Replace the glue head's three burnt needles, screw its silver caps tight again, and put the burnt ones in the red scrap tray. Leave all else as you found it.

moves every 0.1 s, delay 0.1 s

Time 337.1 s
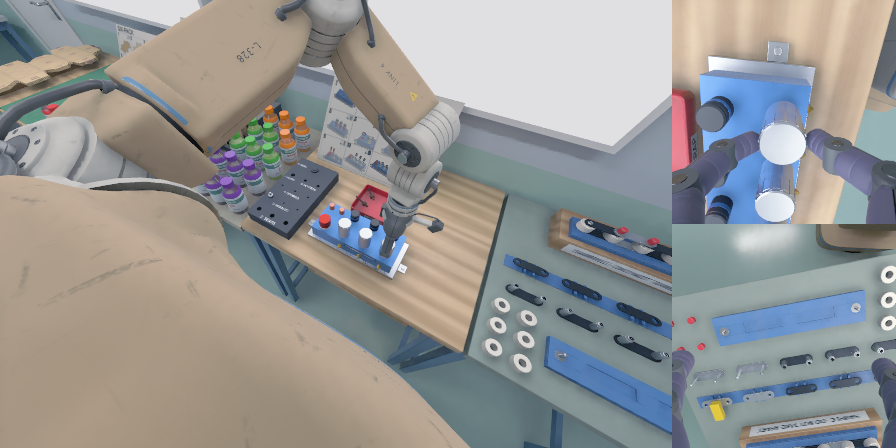C556 R654577237500600500427500569126t500426646i500574647e598493221 L532628324500600500462500407031t500524646i500476647e493520338 E544555

Lt500493498i500512497
Lt500480491i500533486
Lt500468482i500548471
Lt500465480i500550467
Lt500465480i500550467
L498499500500496500500
L498499500500486500500
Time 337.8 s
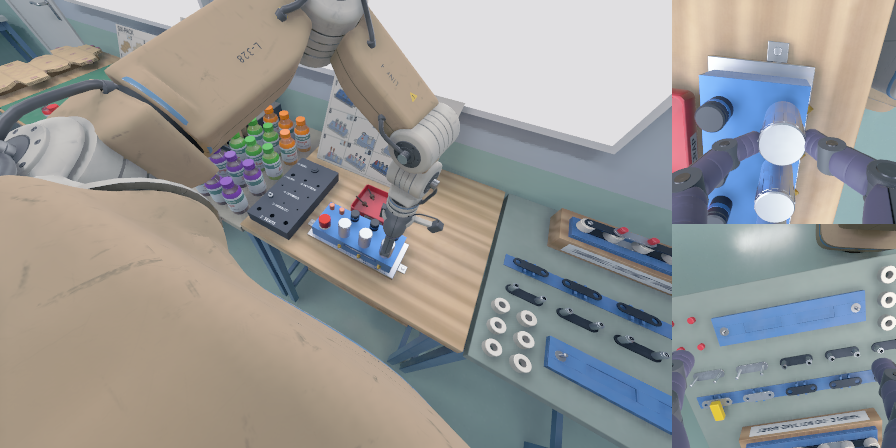C556 R654577237500600500427500569126t500426646i500574647e598493221 L532628324500600500462500407025t500520645i500478646e493520338 E544555

L497499499500477500500
L497499499500473499500
L498499500500470500500
L498499500499467500500
L498499500500465500500
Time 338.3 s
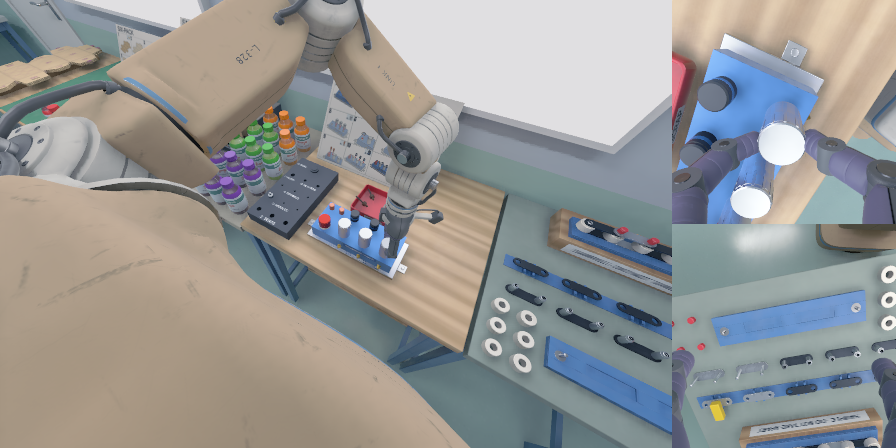C556 R654577237500600500427500569126t500426646i500574647e598493221 L531628324500600500499500400025t500520645i500478646e492522339 E544555

L498499500500463500500
L498499500500460500500
L497499499500457500500e498506503
L497499499500455500500e498506502
L497499499500454500500
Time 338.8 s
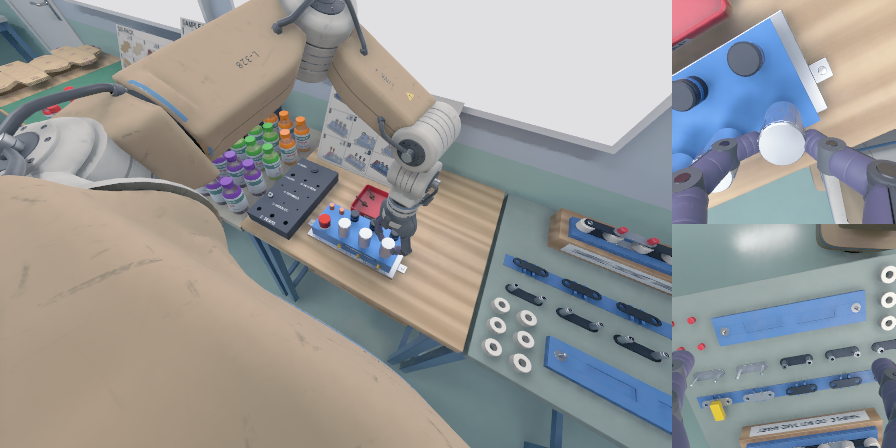C556 R654577237500600500427500569126t500426646i500574647e598493222 L532628324500600500562500422025t500520645i500478646e491526341 E544555

L498499499500452500500
L498499500500450500500
L498498500500449499500
L497498500500448499500
L497498500500447500500
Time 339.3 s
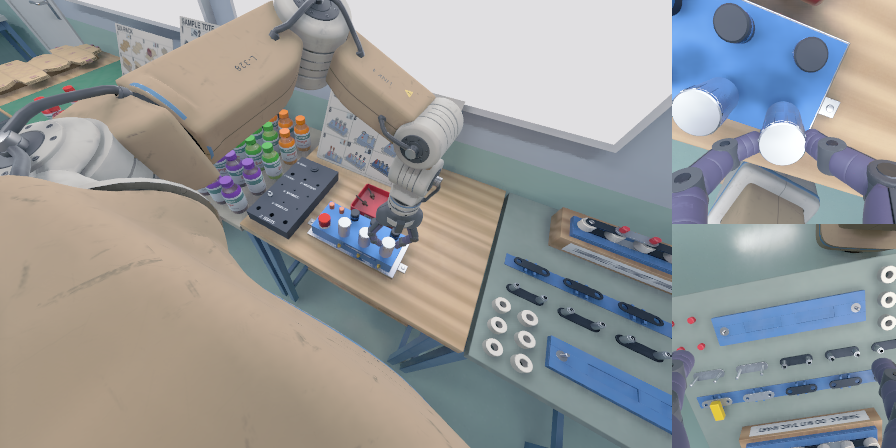C556 R654576237500600500427500569126t500426646i500574647e597492221 L532627324500600500600500495025t500520645i500479646e489529342 E544555

L498498500500446500500
L498498500500445500500e500506501
Re504502501 L497498500500445500500e500500500
L498498500500446500500e501499500
L498498500500445500500e500502500
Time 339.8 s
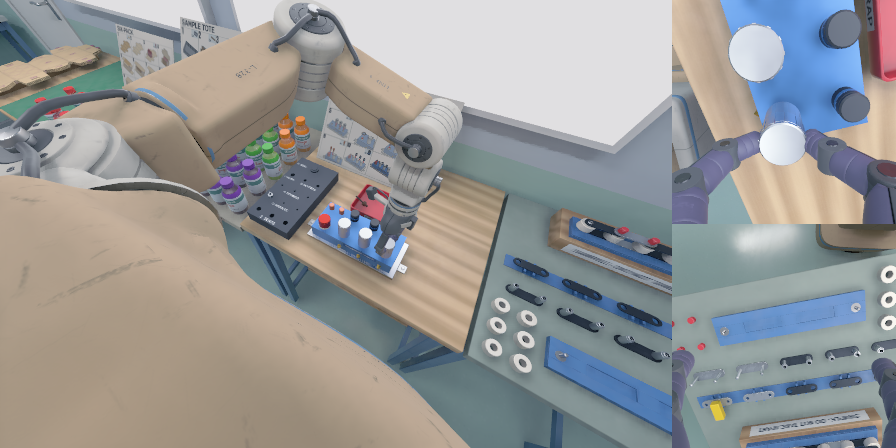C556 R654577237500600500427500569126t500426646i500574647e598493221 L532628324500600500553500585025t500520645i500479646e488534343 E544555

Re503502499 L498498500500446499500e500499500
L497498500500446499500
L498499500500446500500e501500500
L498499500500447500500e502499498
Re503502500 L498498500500449500500e501500499
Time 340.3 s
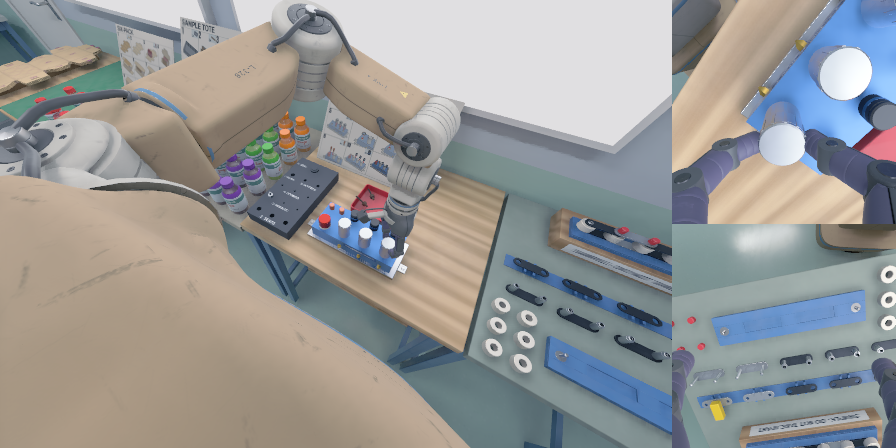C556 R654577237500600500427500569126t500426646i500574647e598492221 L532627324500600500471500596025t500520645i500478646e488534344 E544555

Re502502500 L498499500500451500500e501501500
L498498500500453500500e501499499
L498498500500454500500e501501499
Re503502499 L498498500500456500500e501499499
L498499500500458500500e501498499
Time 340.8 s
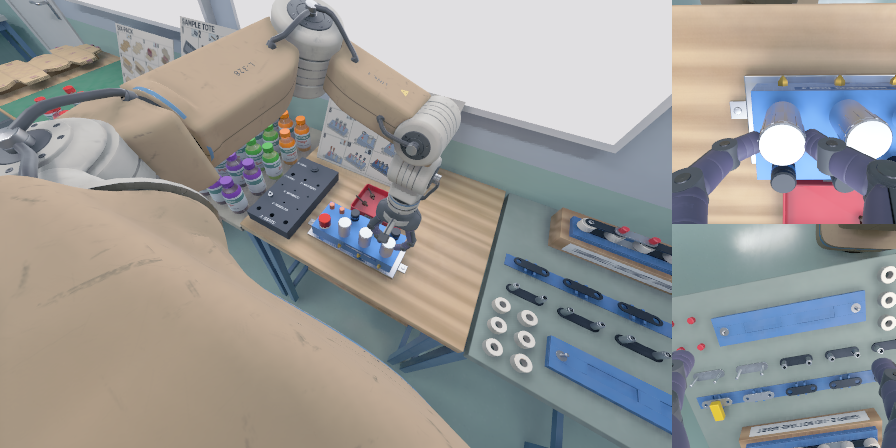C556 R654577237500600500427500569126t500426646i500574647e598493222 L531628324500600500409500541025t500520645i500478646e488534344 E544555

L498498500501460500500e501501500
L498498500500463500500e501504500
Re503500501 L498499500500465500500
L498499500500468500500
Re501507497 L498498499500470500500e500505500
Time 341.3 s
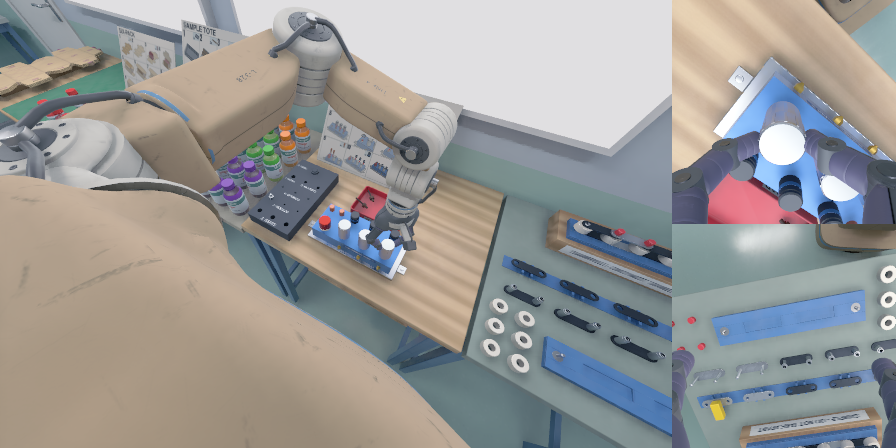C556 R654579237500600500427500569126t500426646i500574647e598493222 L531629324500600500403500474025t500520645i500479646e487536344 E544555

L498498500500473500500
L498498500500480500500
hold
hold
L498499500500500500500
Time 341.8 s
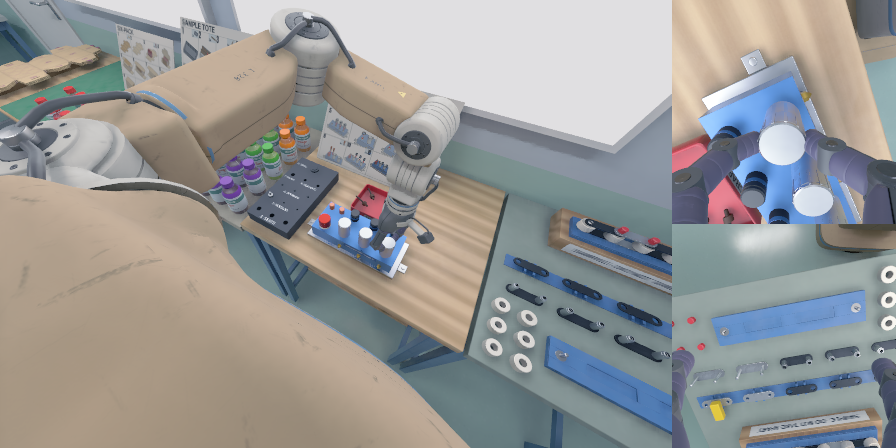C556 R654577237500600500427500569126t500426646i500574647e598492221 L531627324500600500421500439025t500520645i500478646e487536344 E544555

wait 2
Lt500482492i500529487
L499499500t500501500i500501500
Lt500502500i500498500
Lt500503500i500496500
Lt500504500i500495500
Lt500505500
hold
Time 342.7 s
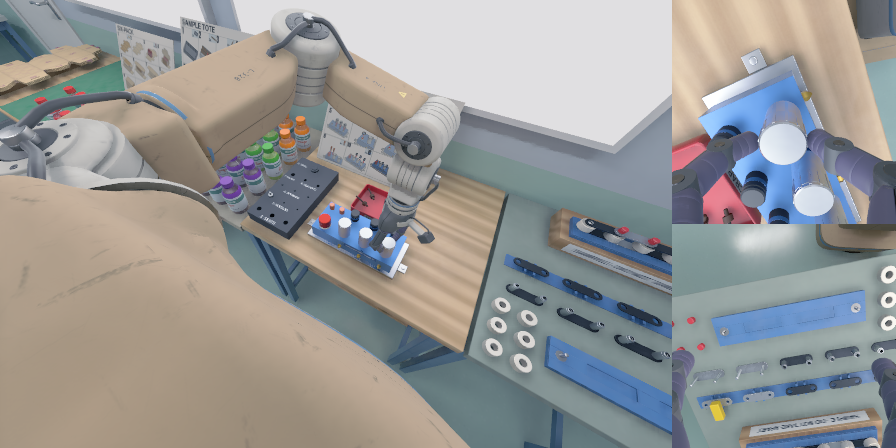C556 R654577237500600500427500569126t500426646i500574647e598492221 L531627324500600500421500439035t500526645i500473646e487536344 E544555

Lt500502501
hold
L499499498
L499499498500505500500
L499499499500514500500
L499498500500523500500
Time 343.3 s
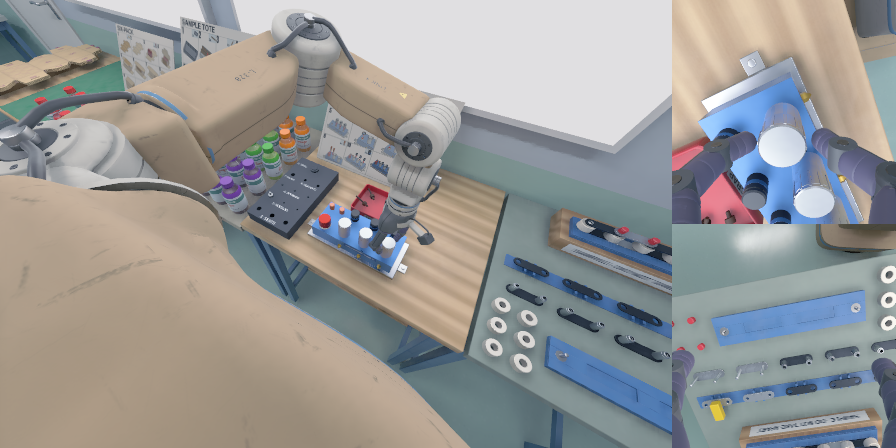C556 R654577237500600500427500569126t500426646i500574647e598492221 L532627324500600500418500443040t500529646i500472647e487536344 E544555

L499498500500528500500
L499498500500532500500
L498499500500535500500e503492498
L498499500500537500500
L498499500500539500500
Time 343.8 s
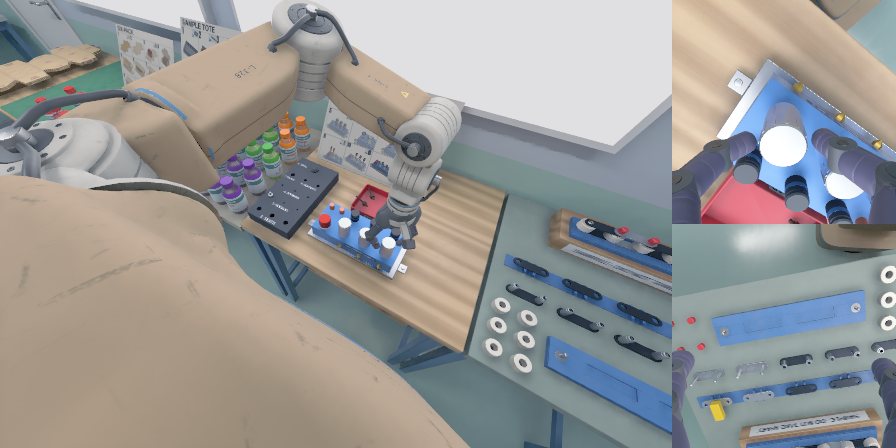C556 R654577237500600500427500569126t500426646i500574647e598492221 L531627324500600500400500493040t500529646i500472647e488534344 E544555

L499498500500542500500
L499498500500544500500
L498499499500547500500e503490497
L498499499500549500500
L499499499500551500500
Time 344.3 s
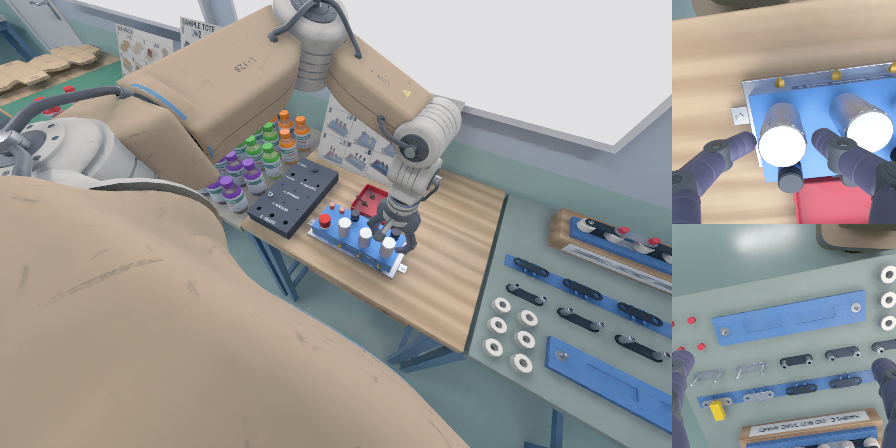C556 R654576237500600500427500569126t500426646i500574647e598492221 L531626324500600500430500571040t500529646i500472647e489528342 E544555

L499498500500553500500
L499499500500553500500
L499499500500555500500e505490495
L499499499500555500500e506489494
L499498499500555500500e506489494
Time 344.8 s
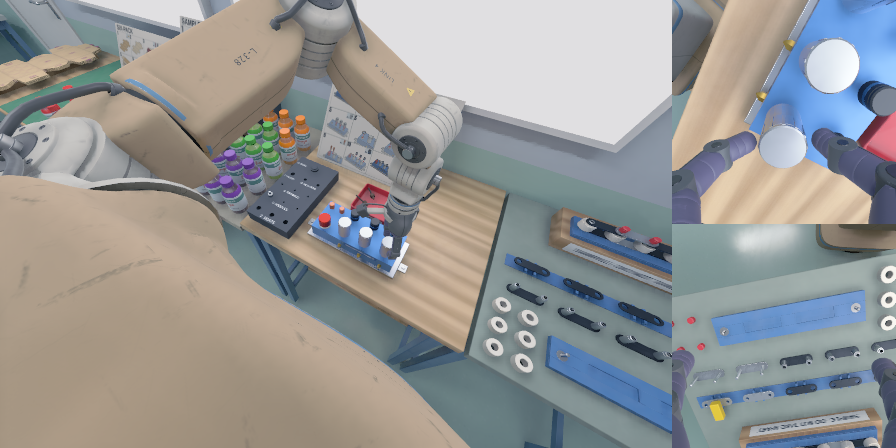C556 R654576237500600500427500569126t500426646i500574647e598492221 L532627324500600500507500600040t500529646i500472647e491525341 E544555

L499499499500556500500
L499499499500556500500e502498498
L499499500500555500500e501500499
L498498500500553500500e499503501
L499498500500554499500
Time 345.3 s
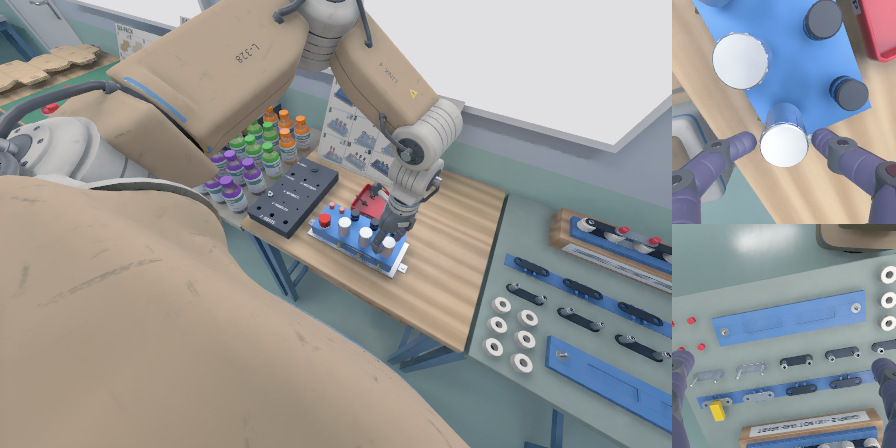C556 R654576237500600500427500569126t500426646i500574647e598492221 L532627324500600500587500550040t500529646i500472647e492522339 E544555

L498499499500551500500e500502501
L498498499500549500500e501500500
L498499499500547500500e502499499
L498499499500547500500e500501500
L499498500500544500500e501501500
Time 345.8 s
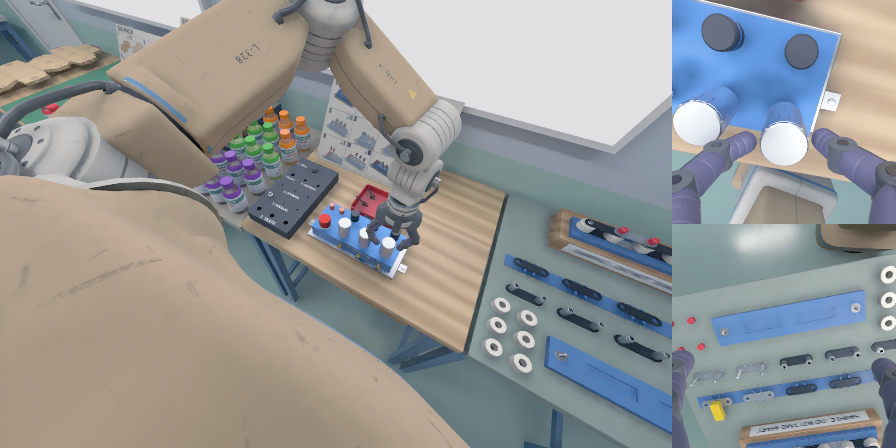C556 R654577237500600500427500569126t500426646i500574647e598492221 L532627324500600500594500465040t500529646i500472647e492522339 E544555

L498499500500542500500e501500499
L499499500500539500500e500502500
L498500499500536500500e500503500
L499498499500533500500
L499498499500531500500
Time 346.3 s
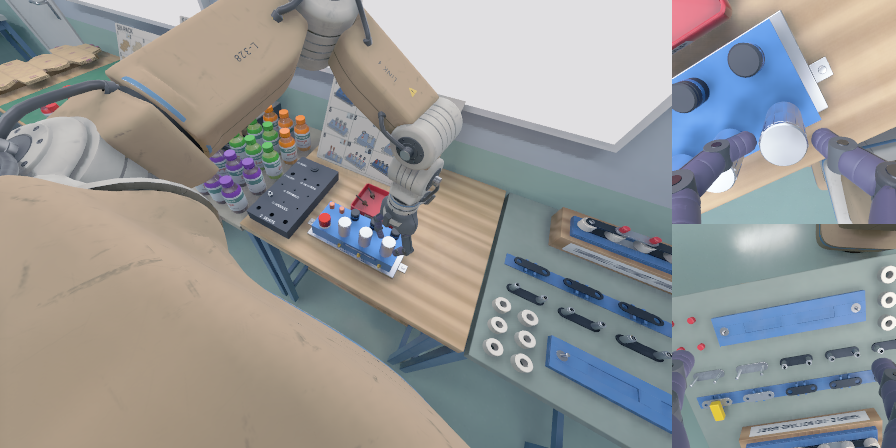C556 R654576237500600500427500569126t500426646i500574647e598492221 L532626324500600500549500413040t500529646i500472647e492522339 E544555

L498499500500527500500e499504502
L498499500500520500500e498506504
hold
hold
hold
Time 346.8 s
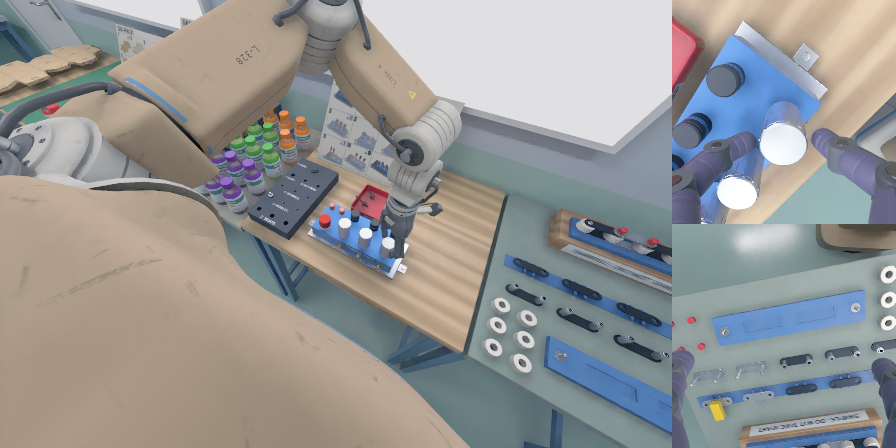C556 R654577237500600500427500569126t500426646i500574647e598492221 L532627324500600500517500401040t500529646i500472647e492523339 E544555

L499499499
Lt500494500i500505500
hold
Lt500494500i500505500
Lt500494500i500505500
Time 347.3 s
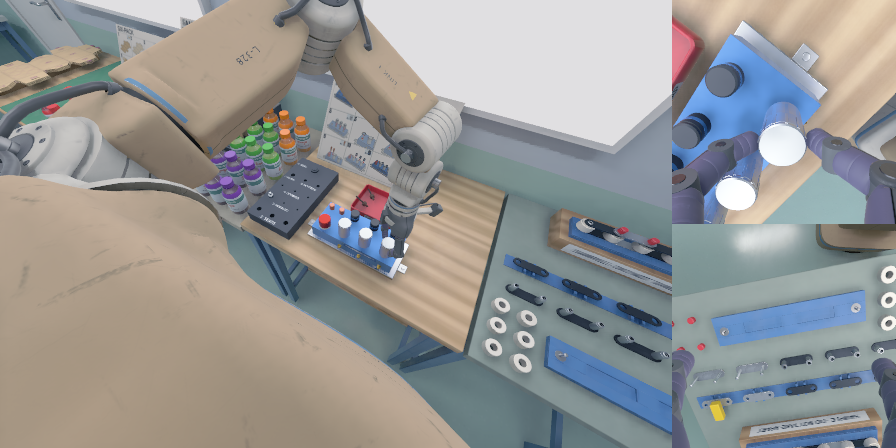C556 R654577237500600500427500569126t500426646i500574647e598492221 L532628324500600500517500401031t500523646i500475647e492523339 E544555

Lt500492497i500511497
Lt500478490i500531486
Lt500467481i500547471
Lt500465479i500549467
Lt500465480i500550467
hold
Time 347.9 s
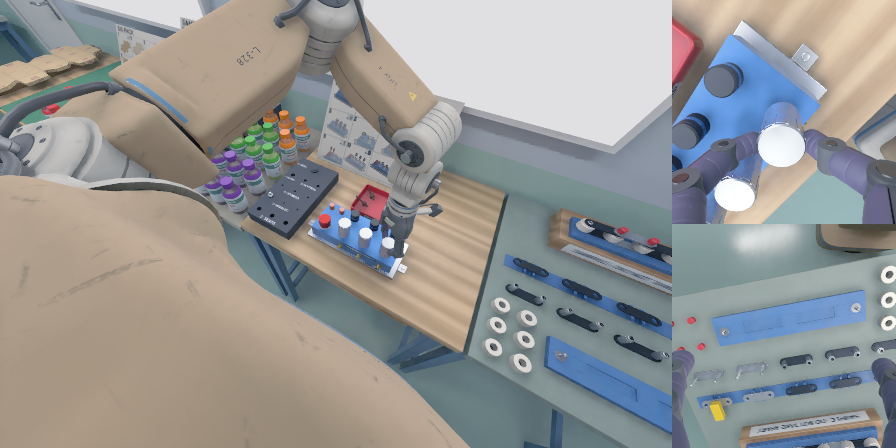C556 R654577237500600500427500569126t500426646i500574647e598492221 L532628324500600500517500401025t500520645i500478646e492523339 E544555

hold
L499497501500489499500
L498497501500478499500
L498497501500468500500
L499497500500462500500
L498497500500456500500
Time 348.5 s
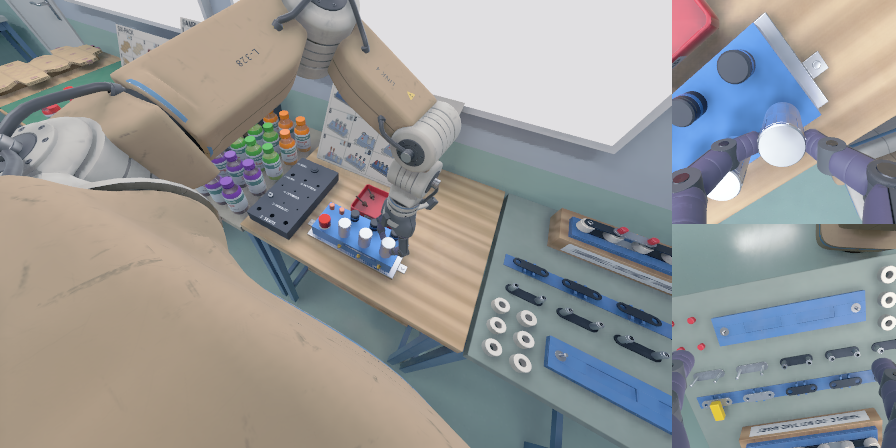C556 R654577237500600500427500569126t500426646i500574647e598492221 L532628324500600500554500416025t500520645i500478646e491525341 E544555

L498497500500452499500
L498496500500449500500
L498496500500446500500
L498496500500446500500e498506502
L498496500500446500500e498505502
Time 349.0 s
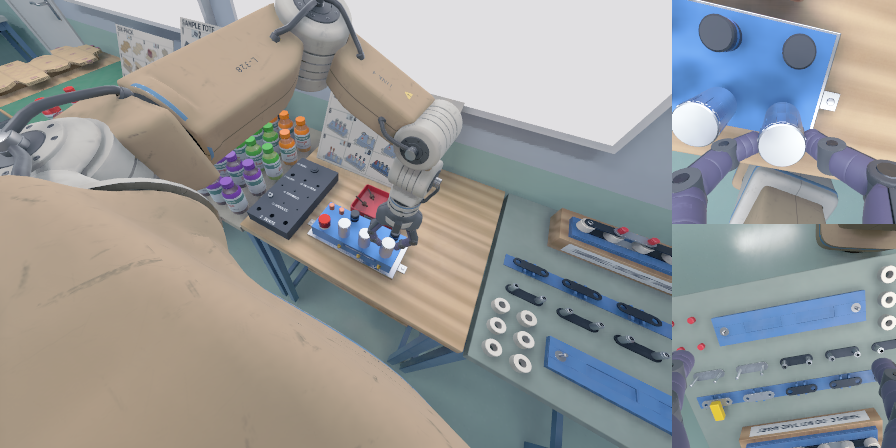C556 R654577237500600500427500569126t500426646i500574647e598492221 L532628324500600500598500481025t500520645i500478646e489529342 E544555

L498496500500447500500
L498496500500449500500
L498495500500453500500
L499497499500458500500
L499499499500464500500e502498499
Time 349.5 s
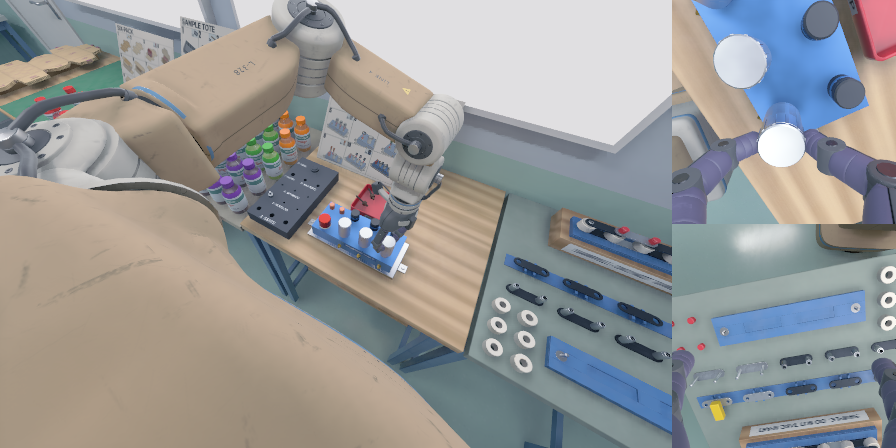C556 R654576237500600500427500569126t500426646i500574647e598492221 L532626324500600500577500564025t500520645i500478646e488532343 E544555

L499499499500470500500e502494499
L499498499500483500500
hold
L498498500
hold
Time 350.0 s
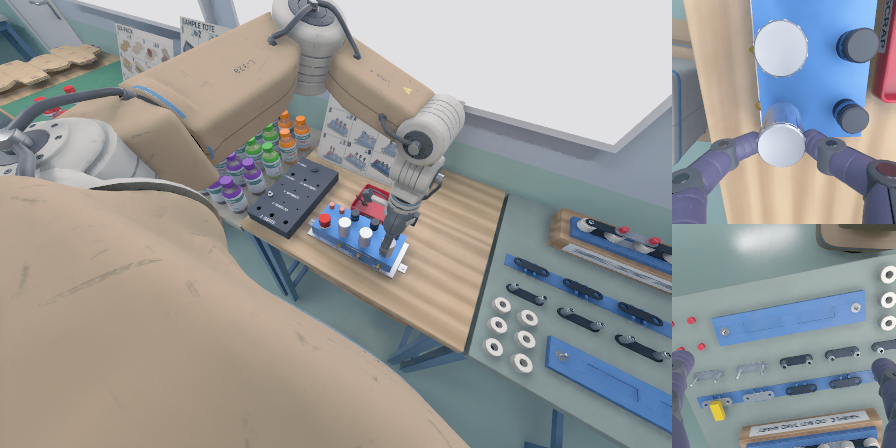C556 R654576237500600500427500569126t500426646i500574647e598492221 L532626324500600500551500586025t500520645i500478646e489531343 E544555

hold
L499497501
L498495501
L498492501
L498490500
L499488499
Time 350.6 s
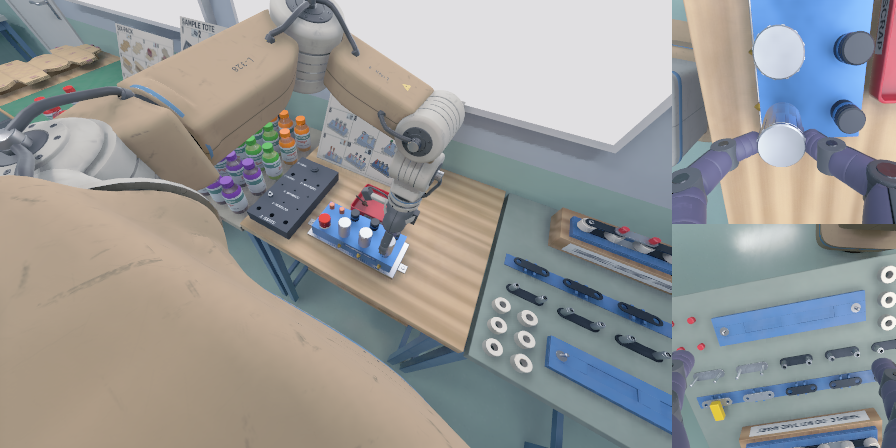C556 R654576237500600500427500569126t500426646i500574647e598492221 L532624325500600500551500586025t500520645i500478646e488531343 E544555

L499486499
L499484499e500486498
L499481499e500480497
L498480499e500481497
L498479500
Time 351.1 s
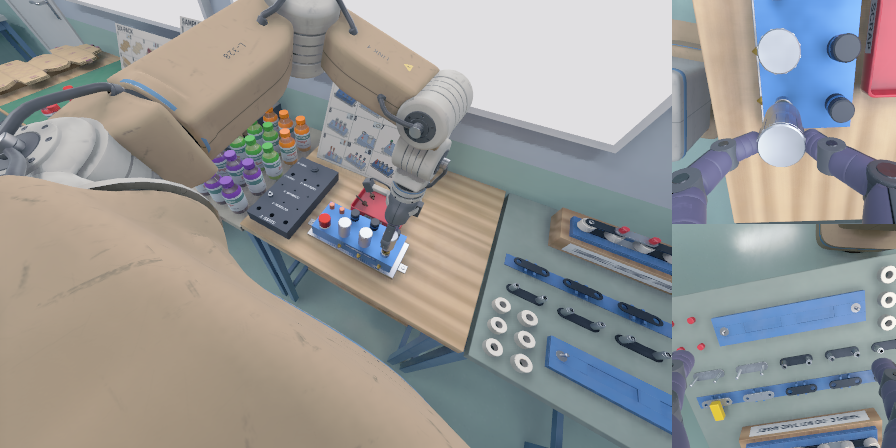C556 R654576237500600500427500569126t500426646i500574647e598492221 L532618324500600500551500586025t500520645i500478646e487525343 E544555

L496480504
L494482509
L491487517
L488493524
L486497529
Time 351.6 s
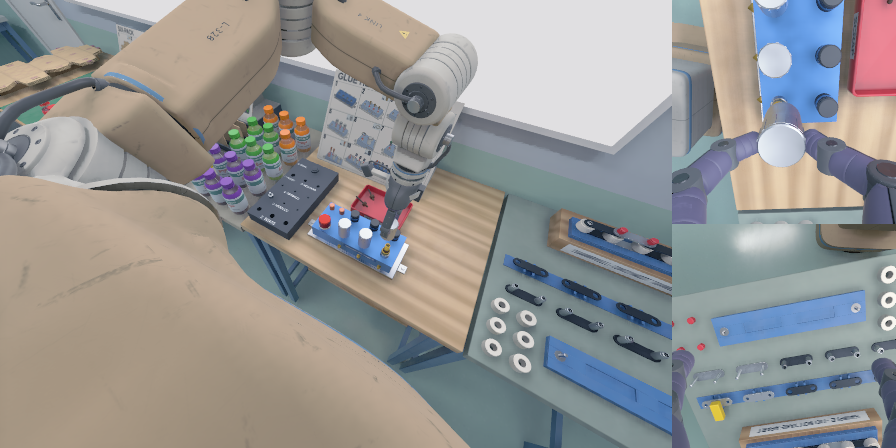C556 R654577237500600500427500569126t500426646i500574647e598493222 L530610328500600500551500586025t500520645i500478646e483519344 E544555

L485499532
L485499532
L485498532
L485497533
L484498535
